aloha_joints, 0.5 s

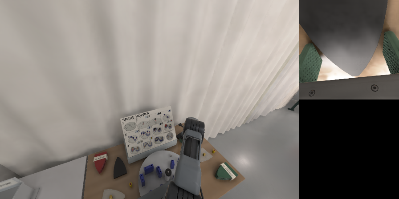R joints 47 71 66 0 43 -59, 445 -412 816, 0 0 -100, 20 -98 0, 94. Torso joints 594. Base. Camera 22 132 1643, 78 -33 -54, -39 -92 0
[0.820, 1.243, 1.147, 0.003, 0.751, -1.026, 1.00, 0.594, 0.000, 0.000, 0.000]

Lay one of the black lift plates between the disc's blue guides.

[0.820, 1.242, 1.149, 0.004, 0.750, -1.026, 0.76, 0.594, 0.000, 0.000, 0.000]
